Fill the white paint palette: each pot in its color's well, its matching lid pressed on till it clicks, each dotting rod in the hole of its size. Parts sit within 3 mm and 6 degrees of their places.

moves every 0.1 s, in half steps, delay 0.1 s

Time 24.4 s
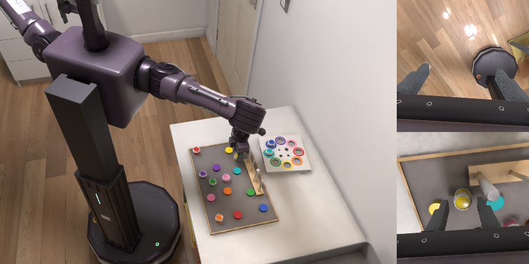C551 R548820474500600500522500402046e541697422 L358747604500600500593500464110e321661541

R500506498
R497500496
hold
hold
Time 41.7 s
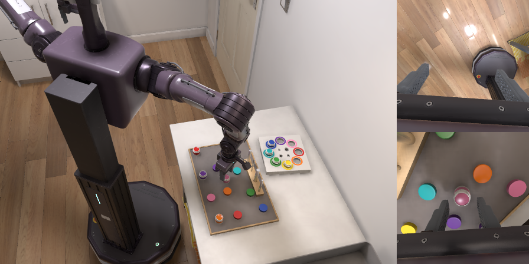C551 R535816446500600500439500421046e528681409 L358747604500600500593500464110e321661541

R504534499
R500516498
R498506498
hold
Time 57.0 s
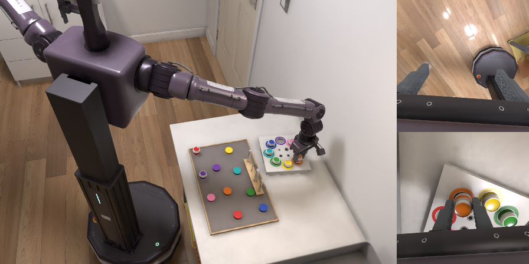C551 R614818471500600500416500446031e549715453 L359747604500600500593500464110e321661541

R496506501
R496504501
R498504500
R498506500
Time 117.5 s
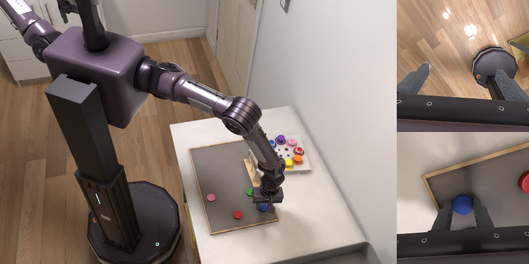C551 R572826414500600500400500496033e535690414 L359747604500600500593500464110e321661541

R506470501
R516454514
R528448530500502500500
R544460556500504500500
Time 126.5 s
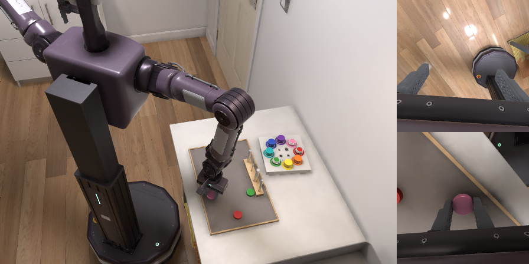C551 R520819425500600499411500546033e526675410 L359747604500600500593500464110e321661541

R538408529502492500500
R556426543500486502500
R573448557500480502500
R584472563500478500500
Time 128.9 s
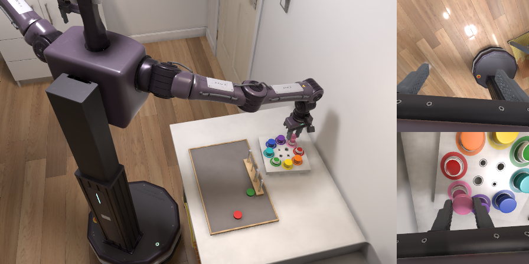C551 R611813496499600500407499462033e548720467 L359747604500600500593500464110e321660541

R502508498e495506523
hold
hold
hold
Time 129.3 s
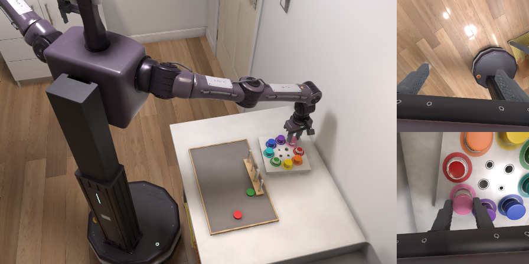C551 R612816496500600500408500461033e547721472 L359746604500600500593500464110e321661541

hold
R495496497
R494496497
R494496497
hold
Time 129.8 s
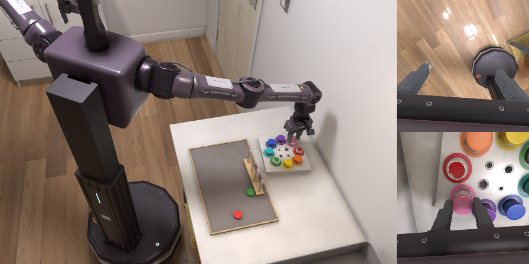C551 R612816496500600500408500461033e547721471 L359747604500600500593500464110e321661541

hold
hold
hold
R498498498
R497502496
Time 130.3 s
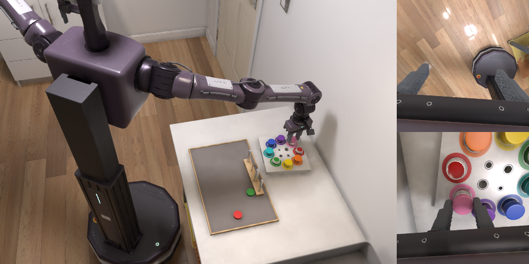C551 R612816496500600500408500461033e547721470 L359747604500600500593500464110e321661541

R496506499
R496508499
R496506499e489506538
R496506499
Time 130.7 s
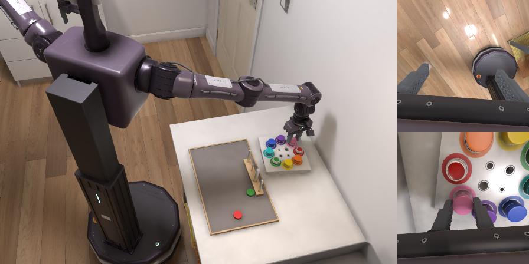C551 R612818496500600500408500461033e546722474 L359747604500600500593500464110e321661541

R496504501
R498506498
R496508499e497504506 Le505500503
Re496496503
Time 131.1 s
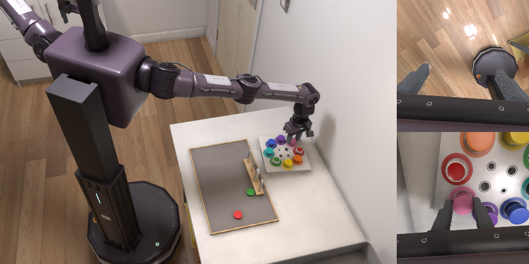C551 R612819496500600500408500462033e545724478 L359747604500600500593500464110e321662541

R494508499500500500514
R494504497500500500507e506500487
R495500497e509494479
R495498497e506494485
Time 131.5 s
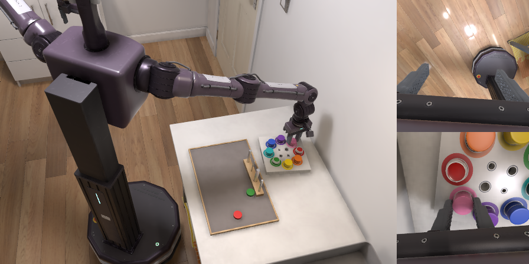C551 R612819496501600500408501462033e546722477 L358747604500600500593500464110e321661541

Re501498496
hold
hold
hold
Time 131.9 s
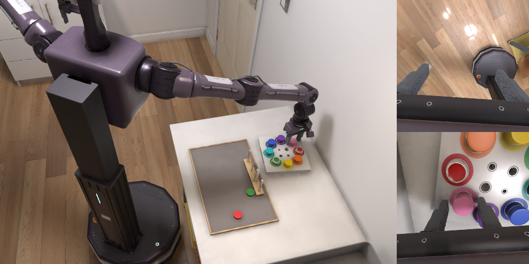C551 R612820496500600500408500462047e547721474 L359747604500600500593500464110e321661541

hold
hold
R494482497
R493464495
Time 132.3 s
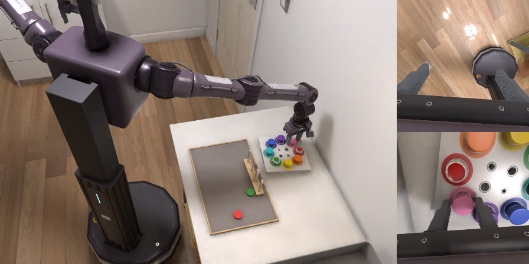C551 R612819496500600500408500462041e546721474 L359747604500600500593500464110e321661541

R490442487500502500500
R483426480500504500507
R472420461500508500500
R458426443502512502500
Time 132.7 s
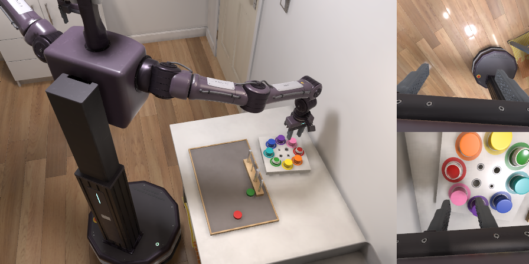C551 R610806493501600500407501464041e550713459 L359747604500600500593500464110e321661541

R445448427502518502500
R436472418502522502500
R433486412504524501500e467436408
R433494410504526501500
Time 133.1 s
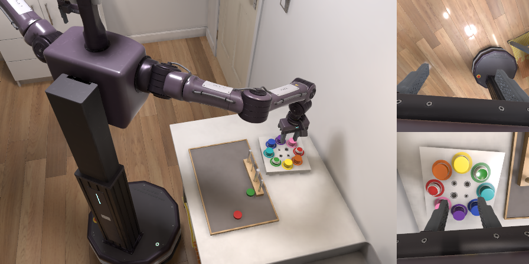C551 R598796476501600501403501478048e547699434 L359747604500600500593500464110e321661541

R433500412504526501500
R433500412502526502500
R434496414502526502500
R434494416504524501500
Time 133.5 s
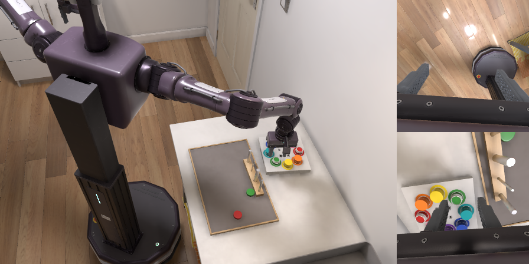C551 R584796457501600503400501498048e536686417 L359747604500600500593500464110e321661541

R434496414504524501500e438468444
R435498412502526502500
R435500412502526500500
R435502412504526499500
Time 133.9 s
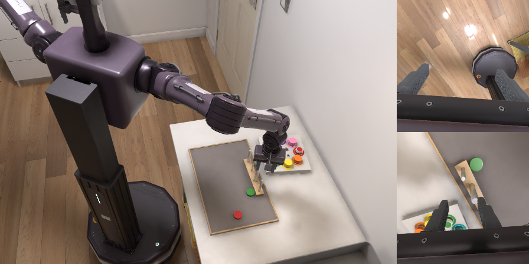C551 R571796441501600505401500515048e523678405 L359747604500600500593500464110e321661541

R435504414504526499500
R435508414502524500500
R438520418502524500500e465470495
R443538421502522500500e500470514
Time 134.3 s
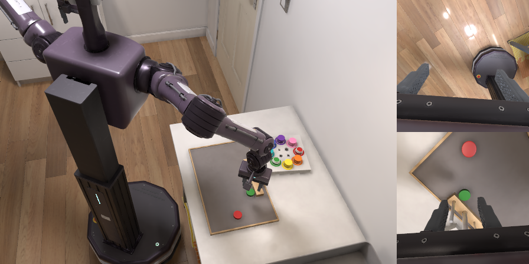C551 R556798420503600507407500536048e507673397 L359747604500600500593500464110e321661541

R455558436502516500500e531490522
R467572452502508500500e542520514
R479572469500504500500
R492562485
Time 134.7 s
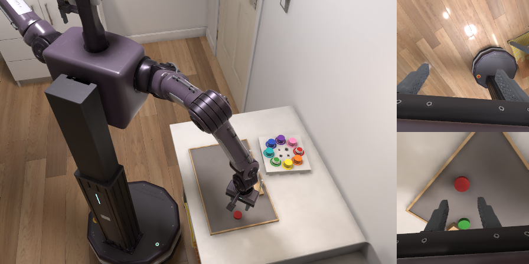C551 R546811407503600508411499546048e512671401 L359747604500600500593500464110e321661541

R495546495
R498530498
R498514500
hold
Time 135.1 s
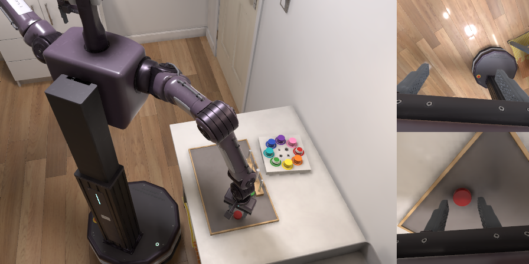C551 R546821406504600508411500546048e516679400 L359747604500600500593500464110e321661541

hold
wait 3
R500500498
R502502498
hold
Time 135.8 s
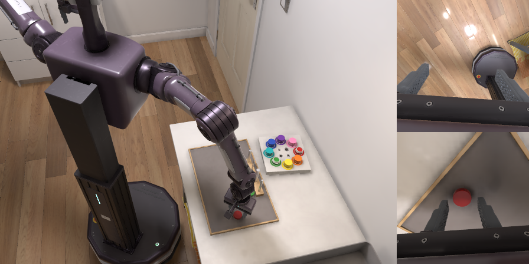C551 R546821406504600508411500546048e517680400 L359747604500600500593500464110e321661541

hold
hold
R498514500
R498530500500500500476
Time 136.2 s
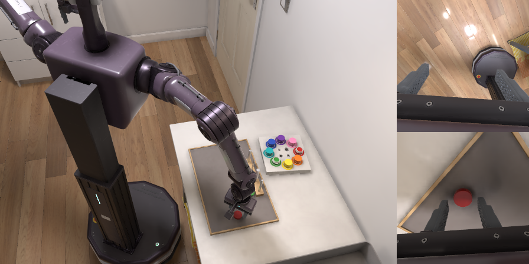C551 R546821406504600508411500546048e517680400 L359747604500600500593500464110e321661541

R500528498
R499516496
hold
R498500498
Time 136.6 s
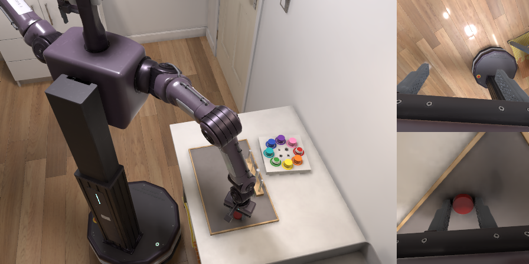C551 R546826406503600508411500546034e519685400 L359747604500600500593500464110e321661541

hold
hold
hold
hold
R502484502
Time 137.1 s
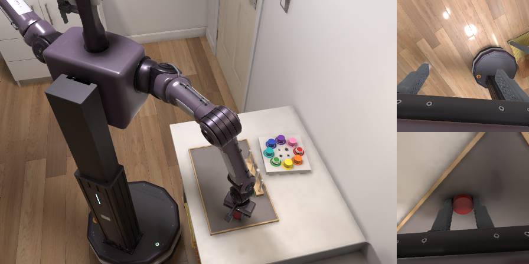C551 R546826406504600508411500546033e519685400 L359747604500600500593500464110e321661541

R509470505
R532464510
R557466520
R583472529
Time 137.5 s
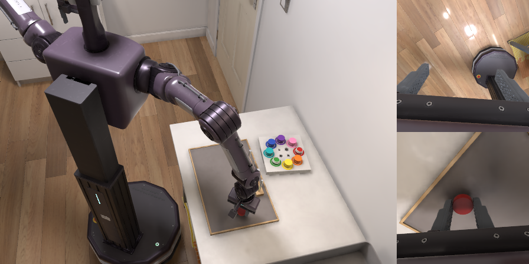C551 R551820408504600508411500546033e519681401 L358747604500600500593500464110e321661541

R596480539
R599488545
R597494547
R592496552
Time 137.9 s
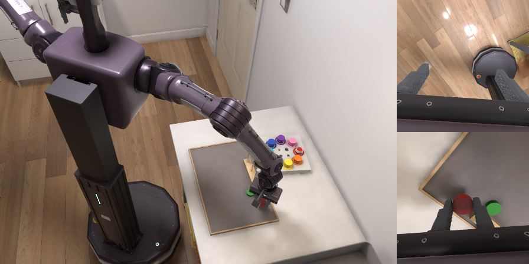C551 R572816417503600508411499546033e526683406 L359747604500600500593500464110e321661541

R585494559500500498500
R580494568
R577494574
R572492581
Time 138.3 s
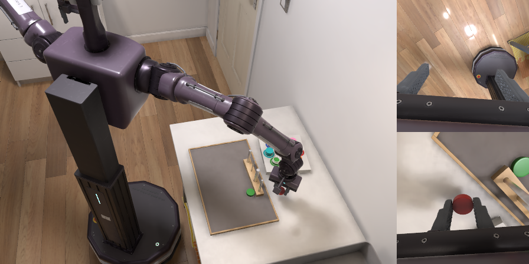C551 R592816431504600508411500546033e535690415 L359747604500600500593500464110e321661541

R568492583
R561494586
R551494590
R546490595
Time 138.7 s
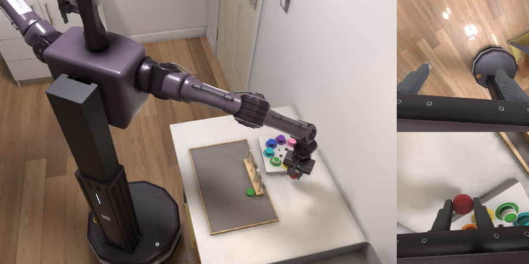C551 R606815450503600508411500546033e544698427 L359747604500600500593500464110e321661541

R542488597
R536492598
R527496593
R517498580e509526578
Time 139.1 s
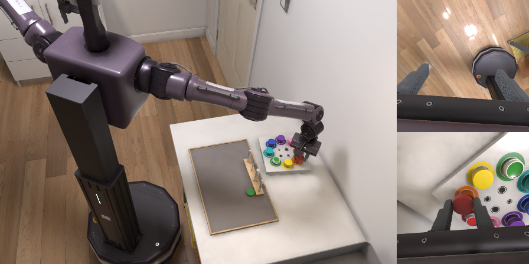C551 R616813472504600508411500546033e549707443 L359747604500600500593500464110e321661541

R511502565e504518570
R508508541
R502514518
R498510502
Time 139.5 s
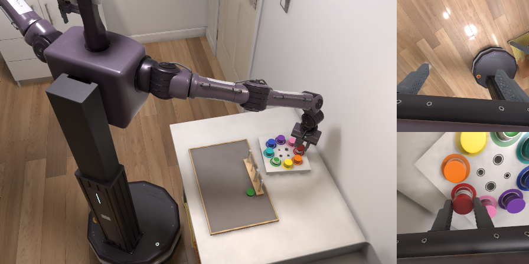C551 R619815484504600507411500546033e550712457 L359747604500600500593500464110e321661541

hold
hold
hold
hold
hold
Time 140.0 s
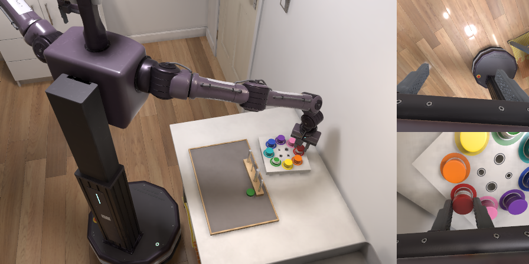C551 R619816484504600508411500546033e550713459 L359747604500600500593500464110e321661541

R498496500
hold
R496496499
hold
hold
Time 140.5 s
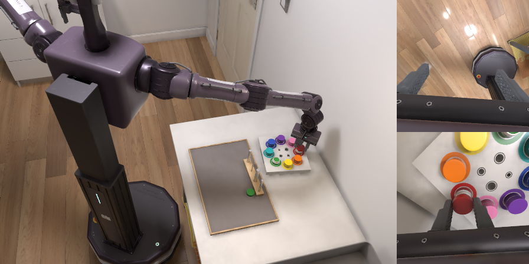C551 R619816484504600507411500546033e550713459 L359747604500600500593500464110e321661541

hold
hold
R496502499
R496504499
R496506499
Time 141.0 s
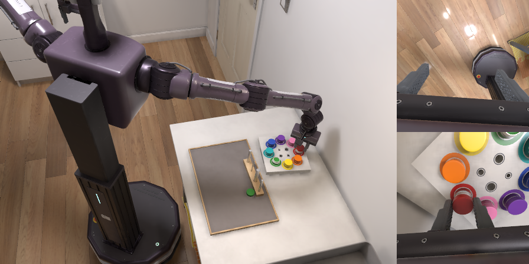C551 R618816484504600507411500546033e550713459 L359747604500600500593500464110e321661541

R496506501
R496506501
R496506499
R494506499
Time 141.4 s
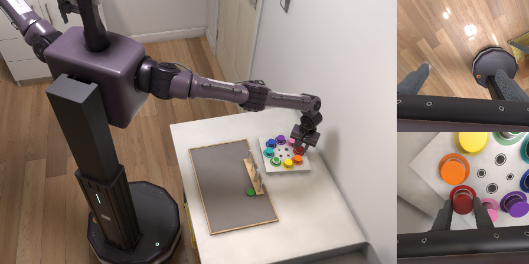C551 R618818484504600507411500546033e550714460 L359747604500600500593500464110e321661541

R496506499
R496506499
R496506499
hold
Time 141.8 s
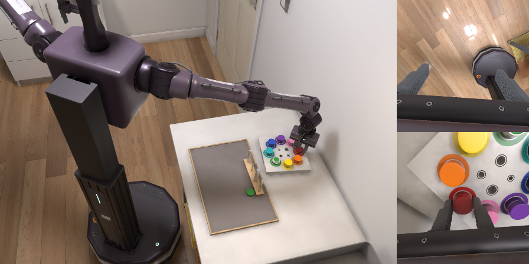C551 R618819484504600508411500546033e550715460 L359747604500600500593500464110e321661541

R496504499500500500514
R496500499500500500508
R496498499
hold
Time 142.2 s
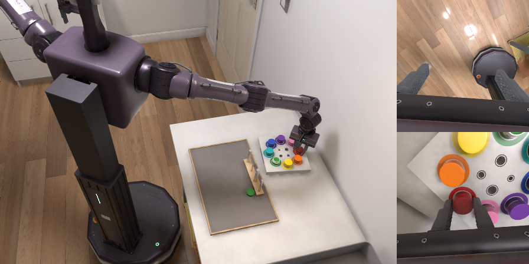C551 R618819484504600508411500546037e550715459 L359747604500600500593500464110e321661541

hold
hold
hold
hold
hold
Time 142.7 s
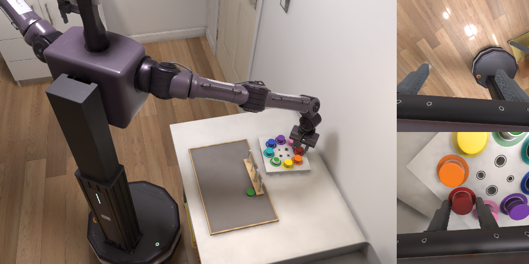C551 R618819484504600508411500546041e550715459 L359747604500600500593500464110e321661541

R498482498
R496466499
R491444493500502500500
R482428486500504500506
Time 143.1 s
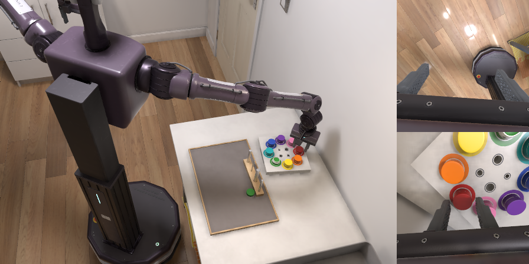C551 R618815484504600508411500546041e550712457 L359747604500600500593500464110e321661541

R468420470502510500500
R450424457504516499500
R437442442506524497500
R428462435506530497500
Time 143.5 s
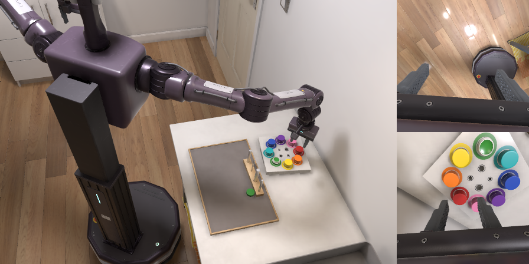C551 R610798477506599509416500555047e548702437 L359747604500600500593500464110e321661541

R422482430506532497500e443474395
R418496433506532497500e436486404
R416500433506534497500e429486413
R418500431505534495500
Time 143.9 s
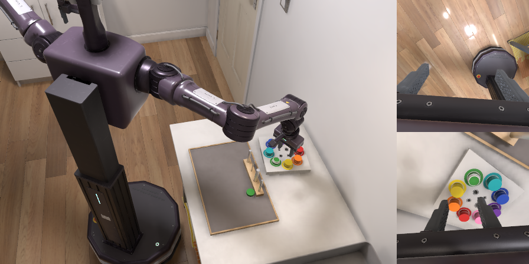C551 R593795462512599511432500574047e535696413 L359746604500600500593500464110e321661541

R419500428503534495500
R421498428505534495500
R423498426505532493500e407490442
R424502430503532494500e411488454
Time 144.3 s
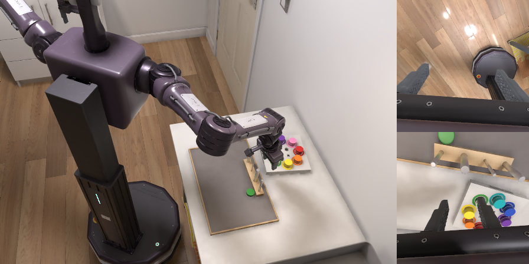C551 R575795446519598510454500589047e516691397 L359747604500600500593500464110e321661541

R429520437501528496500e434468475
R440542444501522496500e471456498
R462566463502514498500e523464517
R481582482e563484532
